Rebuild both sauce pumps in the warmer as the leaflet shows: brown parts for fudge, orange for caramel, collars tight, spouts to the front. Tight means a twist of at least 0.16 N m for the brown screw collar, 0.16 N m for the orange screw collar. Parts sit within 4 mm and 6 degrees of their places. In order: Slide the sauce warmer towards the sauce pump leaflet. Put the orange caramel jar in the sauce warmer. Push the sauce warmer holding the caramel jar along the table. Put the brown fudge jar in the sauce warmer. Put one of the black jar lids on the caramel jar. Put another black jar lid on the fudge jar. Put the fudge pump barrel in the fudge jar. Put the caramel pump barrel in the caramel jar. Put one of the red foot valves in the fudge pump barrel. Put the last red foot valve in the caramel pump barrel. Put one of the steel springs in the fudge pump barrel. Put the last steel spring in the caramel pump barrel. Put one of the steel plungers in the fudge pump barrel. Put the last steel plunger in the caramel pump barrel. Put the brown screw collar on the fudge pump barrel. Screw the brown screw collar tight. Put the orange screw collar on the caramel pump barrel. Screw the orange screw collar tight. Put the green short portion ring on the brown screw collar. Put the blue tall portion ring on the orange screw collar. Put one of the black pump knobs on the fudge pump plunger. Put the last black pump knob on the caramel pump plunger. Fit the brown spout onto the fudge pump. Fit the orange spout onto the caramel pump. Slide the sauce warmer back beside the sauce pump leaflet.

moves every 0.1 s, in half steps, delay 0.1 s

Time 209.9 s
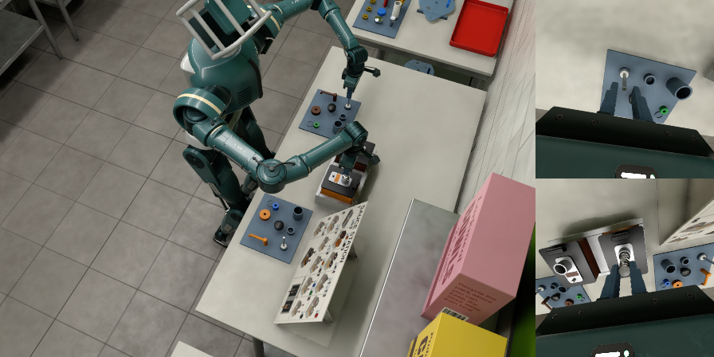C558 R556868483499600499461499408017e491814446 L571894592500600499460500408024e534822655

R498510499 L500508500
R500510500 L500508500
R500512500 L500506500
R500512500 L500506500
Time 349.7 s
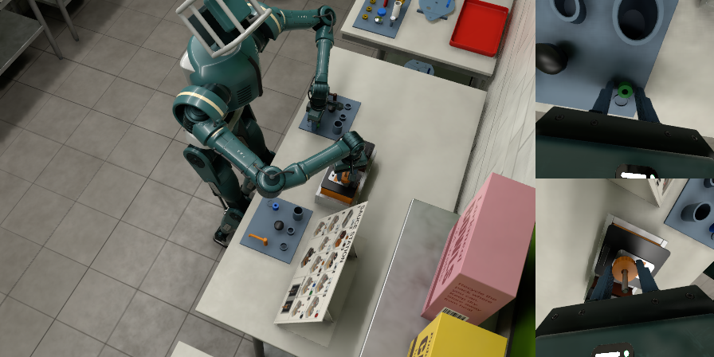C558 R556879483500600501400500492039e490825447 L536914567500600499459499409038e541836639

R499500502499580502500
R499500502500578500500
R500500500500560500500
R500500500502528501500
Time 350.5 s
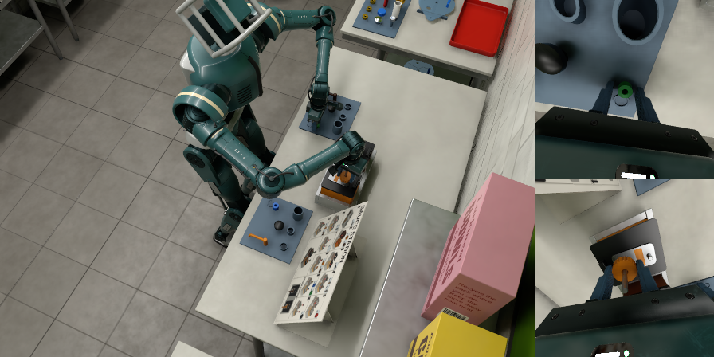C558 R556879483500600501416500555039e490827447 L536914567500600499459499409038e541836639

hold
hold
hold
hold
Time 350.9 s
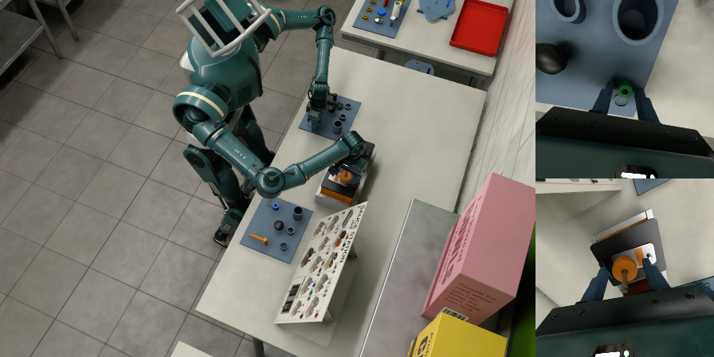C558 R556879483500600501416500555060e490827447 L536914567500600499459499409038e541836639

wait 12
R500500500500486500500
R500500500500462500500
R500500500500444500500
R500500500500440500500
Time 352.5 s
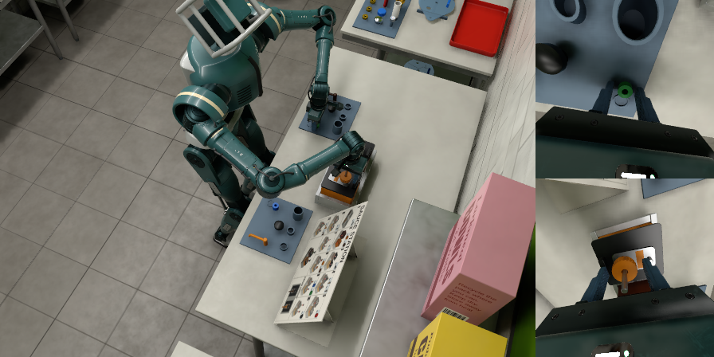C558 R556879483500600501405500532060e490826447 L536914567500600499459499409038e541836639

R500500500500440500500
R500500500500438500500
R501500498500438500500
R501500498500440500500
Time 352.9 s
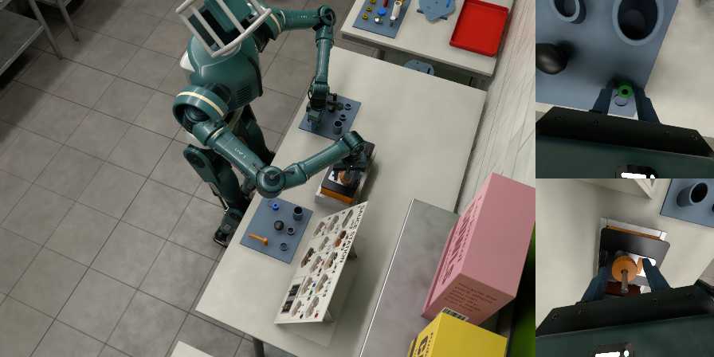C558 R556879483500600501401500486060e490825447 L536914567500600499459499409038e541836639

R500500500500440500500
R500500500500440500500
R500498500500440500500
R500498500500440500500
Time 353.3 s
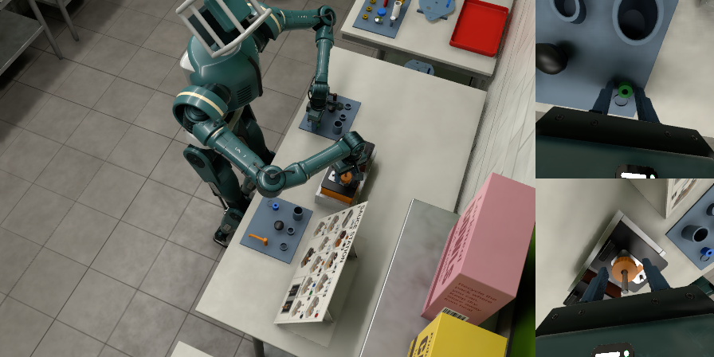C558 R556879483499600500418500443060e490824447 L536914567500600499459499409038e541836639

R500500500500438500500
R500500500500440500500
R500500500500440500500
R499500502500440500500
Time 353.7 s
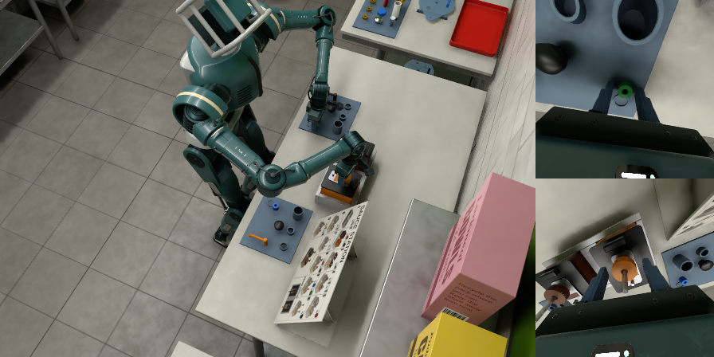C558 R556879483499600500452500412060e491823447 L536914567500600499459499409038e541836639

R499500502500440500500
R500500500500440500500
R500500500500438500500
R500500500500438500500
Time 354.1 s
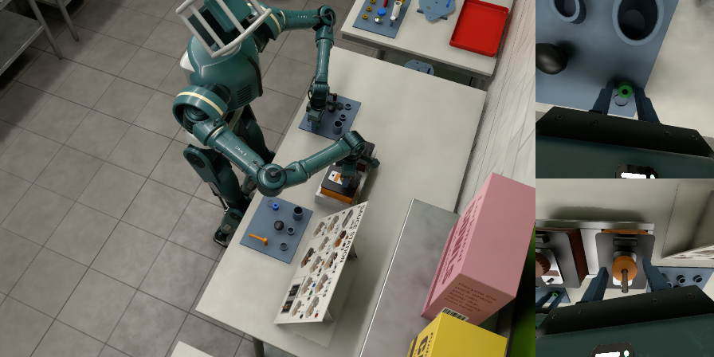C558 R556879483499600499497499400060e491822447 L536914567500600499459499409038e541836639

R500500500502440501500
R500500500502440501500
R500500500500440500500
R500500500500440500500
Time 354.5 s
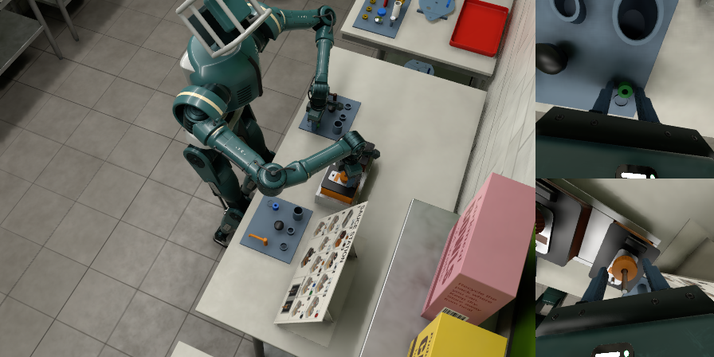C558 R556879483499600499542500409060e491821447 L536914567500600499459499409038e541836639

R500500500501440498500
R500500500501440498500
R498500499500440500500
R500500500500454500500
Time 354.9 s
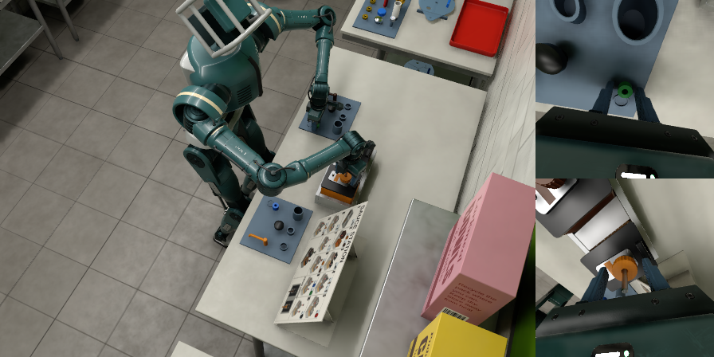C558 R556879483500600499578500438060e491820446 L536914567500600499459499409038e541836639

R500500500500478500500
R501500498
hold
hold
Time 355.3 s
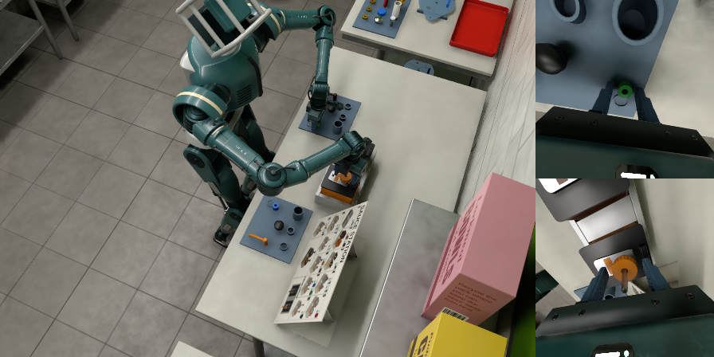C558 R556879483500600499584500446060e491820446 L536914567500600499459499409038e541836639

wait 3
R499500502500500500495
hold
R500500500500500500495
R500500500500500500495
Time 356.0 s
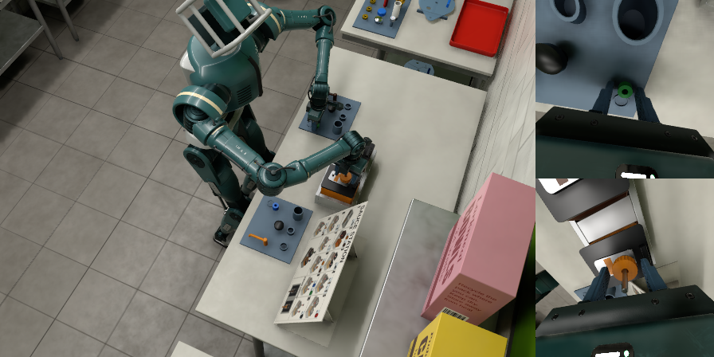C558 R556879483500600499584500445054e491820446 L536914567500600499459499409038e541836639

hold
R500500500500500500495
hold
R500500500500500500495
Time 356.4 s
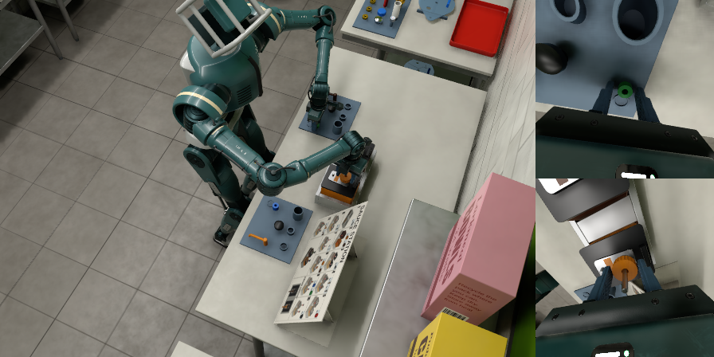C558 R556879483500600499584500445045e491820446 L536914567500600499459499409038e541836639

hold
R500500500500500500495
hold
R500500500500500500495
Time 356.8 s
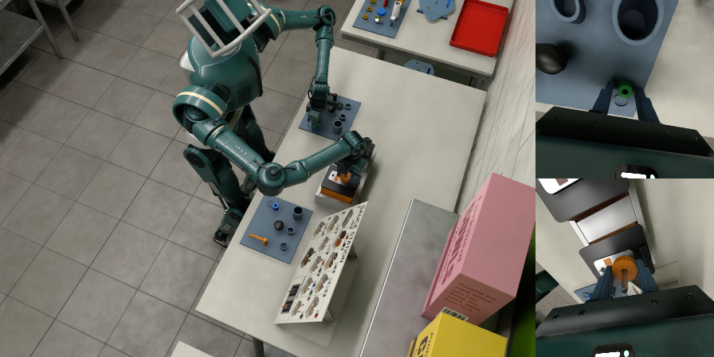C558 R556879483500600499584500445039e491820446 L536914567500600499459499409038e541836639

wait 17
R500500500500518500500
R500500500500550500500
R500500500500572500500
R500500500500578500500
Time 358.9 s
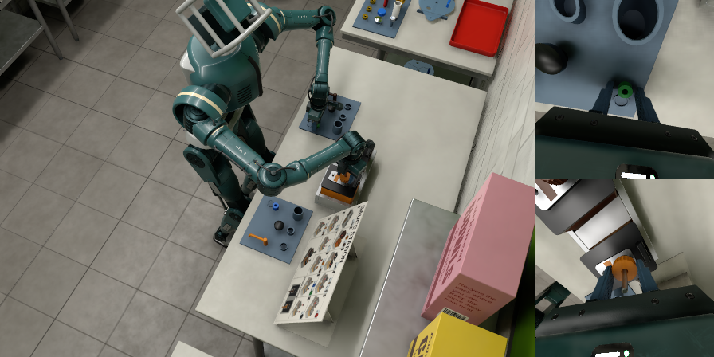C558 R556879483500600500562500422039e491821446 L536914567500600499459499409038e541836639

R500500500500578500500
R500500500500578500500
R500500500500578500500
R500500500500578500500
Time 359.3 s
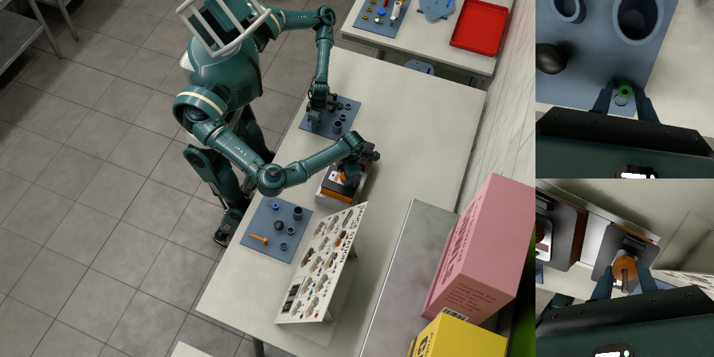C558 R556879483499600500507500400039e491822447 L536914567500600499459499409038e541836639

R500500500500578500500
R500500500500578500500
R500500500500578500500
R500500500500578500500
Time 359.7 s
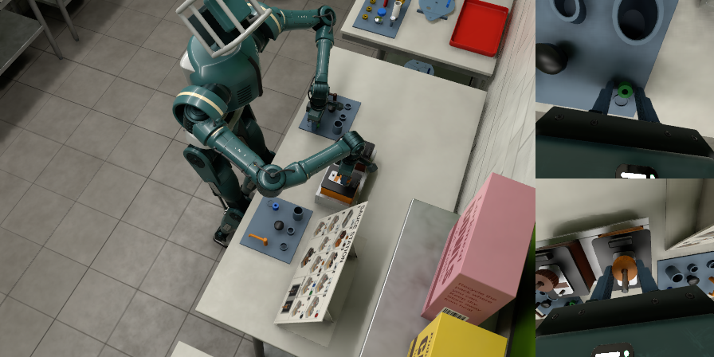C558 R556879483500600500450500414039e490823447 L536914567500600499459499409038e541836639

R500500500500578500500
R500500500500578500500
R500500500500578500500
R500500500500578500500
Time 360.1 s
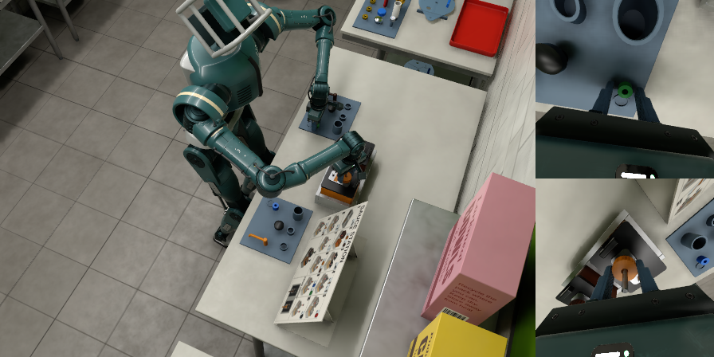C558 R556879483500600501410500457039e490825447 L536914567500600499459499409038e541836639

R500500500500578500500
R500500500502580501500
R500500500502580501500
R500500500500578500500
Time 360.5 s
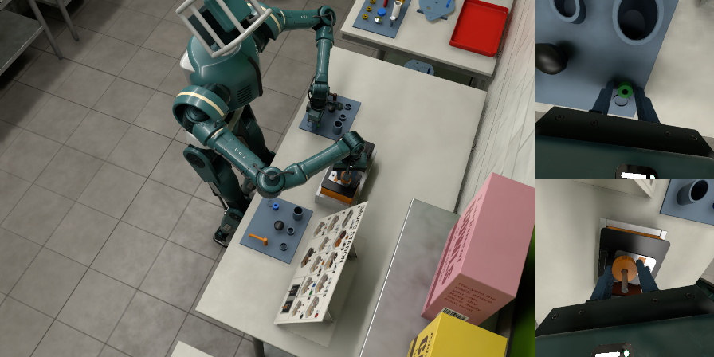C558 R556879483500600501401500515039e490826447 L536914567500600499459499409038e541836639

R500500500500578500500
R500500500500560500500
R500500500500530500500
hold
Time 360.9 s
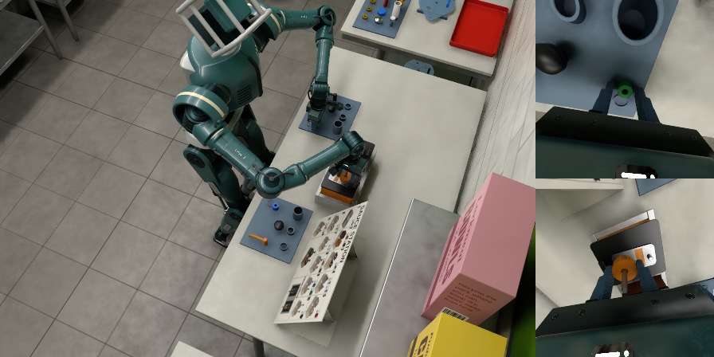C558 R556880483500600501416500555039e490827448 L536914567500600499459499409038e541836639

hold
R500500500500500500521
hold
hold
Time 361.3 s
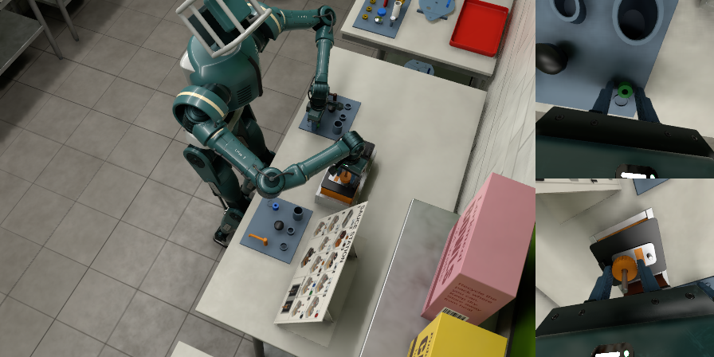C558 R556880483500600501417500555051e490827448 L536914567500600499459499409038e541836639

hold
hold
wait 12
R500500500500486500500
R500500500500462500500
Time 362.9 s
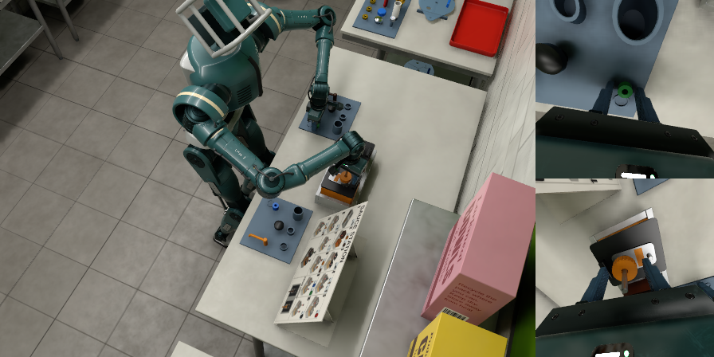C558 R556880483500600501416500554060e490827448 L536914567500600499459499409038e541836639

R500500500500444500500
R500500500500438500500
R500500500500440500500
R500500500500440500500
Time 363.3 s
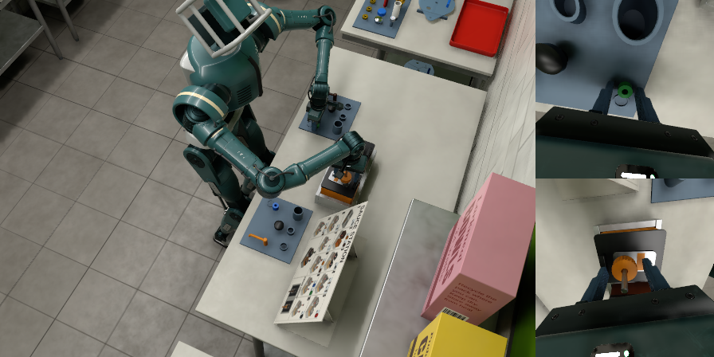C558 R556880483500600501401500515060e490826447 L536914567500600499459499409038e541836639

R498500499500440500500
R498500499500440500500
R500500500500438500500
R501500498500440500500
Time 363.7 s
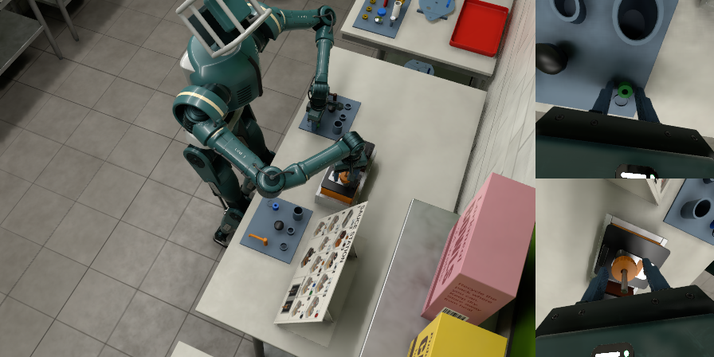C558 R556880483499600501403500475060e490825447 L536914567500600499459499409038e541836639

R500500500500440500500
R500500500500438500500
R500500500500440500500
R500500500500440500500
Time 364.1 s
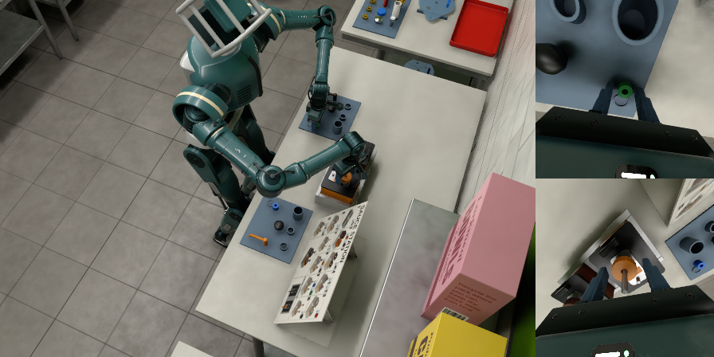C558 R556880483499600501429500430060e490824447 L536914567500600499459499409038e541836639

R500498500501440498500
R500500500501440498500
R500500500500440500500
R500500500499440502500
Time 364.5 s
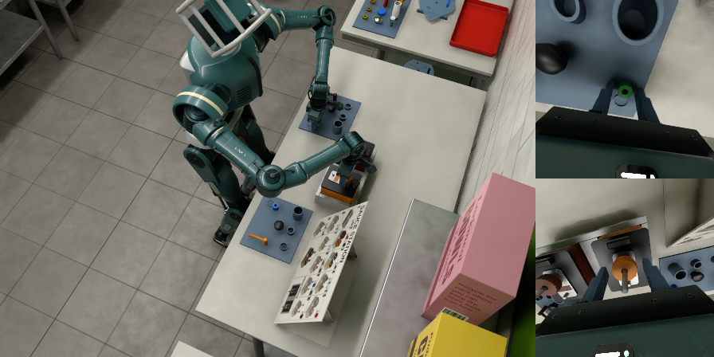C558 R556880483499600500468500405060e490823447 L536914567500600499459499409038e541836639

R500500500500440500500
R500500500500438500500
R500500500500438500500
R500500500500440500500
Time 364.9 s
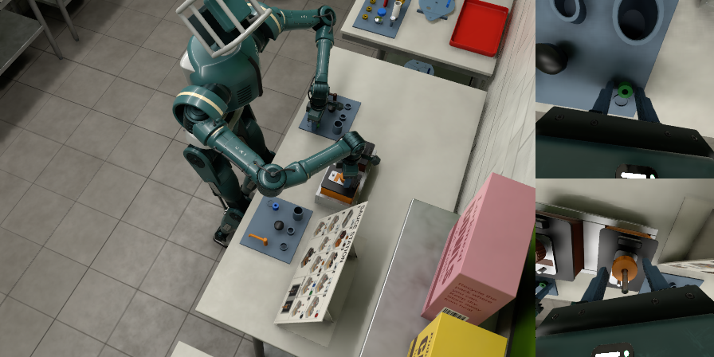C558 R556880483499600500508500400060e491822447 L536914567500600499459499409038e541836639

R500500500500440500500
R500500500500440500500
R500500500500440500500
R500500500500440500500
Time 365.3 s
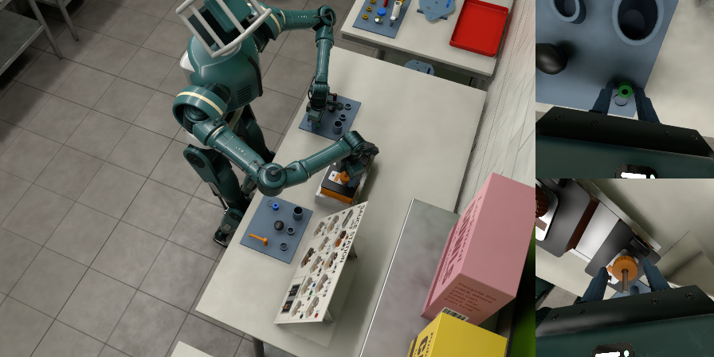C558 R556880483499600499556500417060e491821447 L536914567500600499459499409038e541836639

R500500500500438500500
R500500500500454500500
R500500500500478500500
hold
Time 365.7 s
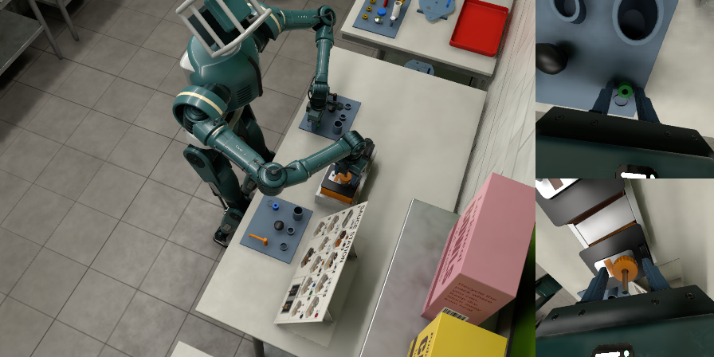C558 R556880483500600499583500445060e491820447 L536914567500600499459499409038e541836639

hold
hold
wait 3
R498500499500500500495
hold
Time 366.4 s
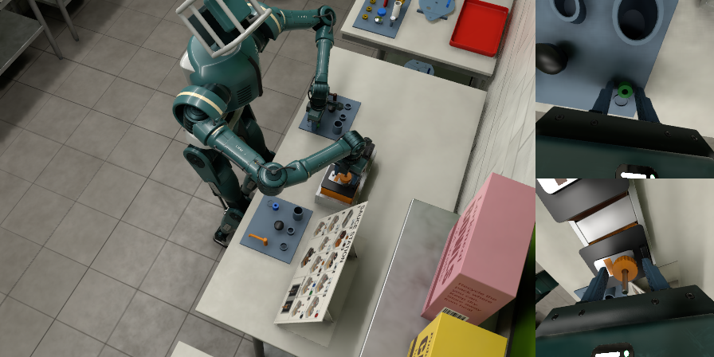C558 R556880483500600499584500445059e491820447 L536914567500600499459499409038e541836639

R500500500500500500495
hold
R500500500500500500495
hold
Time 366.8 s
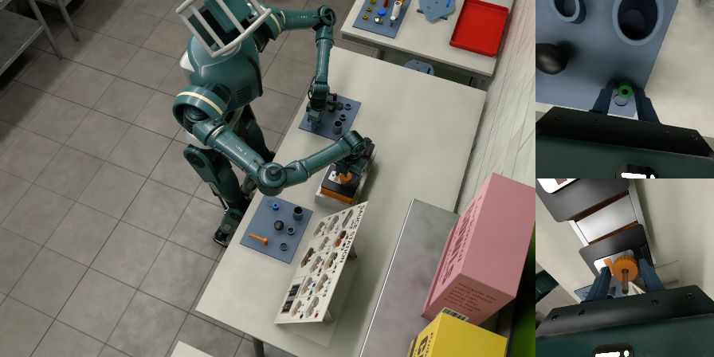C558 R556880483500600499584500445046e491820447 L536914567500600499459499409038e541836639

R500500500500500500495
hold
R500500500502500501495
hold
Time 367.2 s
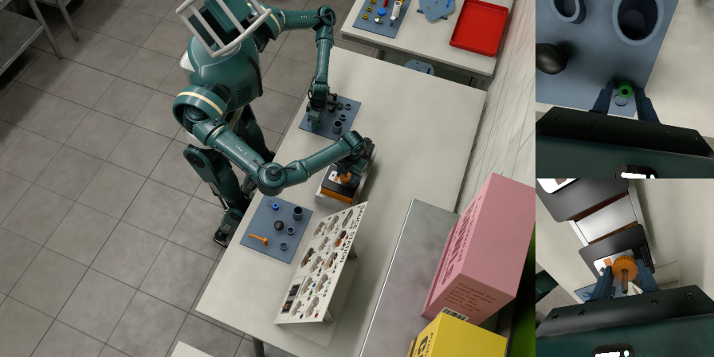C558 R556880483500600499584500445039e491820447 L536914567500600499459499409038e541836639

R500500500500500500495
hold
hold
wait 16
R500500500500518500500
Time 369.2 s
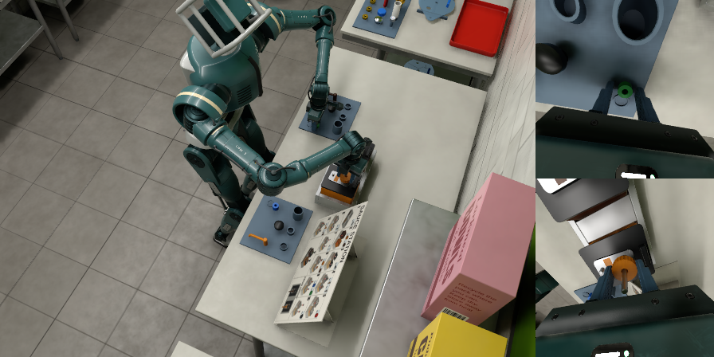C558 R556880483500600499584500445039e491820447 L536914567500600499459499409038e541836639

R500500500500550500500
R500500500500572500500
R500500500500578500500
R499500502500578500500
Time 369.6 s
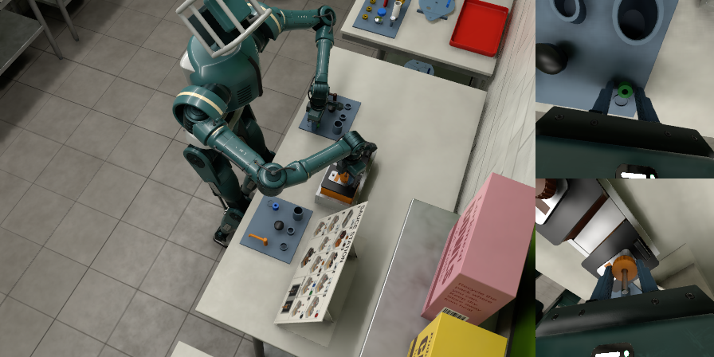C558 R556880483499600499550500413039e491821447 L536914567500600499459499409038e541836639

R500500500500578500500
R500500500500578500500
R500500500500580500500
R500500500500578500500
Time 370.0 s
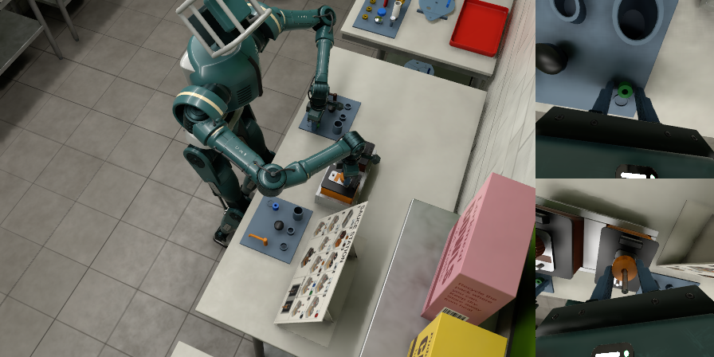C558 R556880483499600500492500400039e491822447 L536914567500600499459499409038e541836639

R500500500500578500500
R500500500500578500500
R500500500500580500500
R500500500500578500500
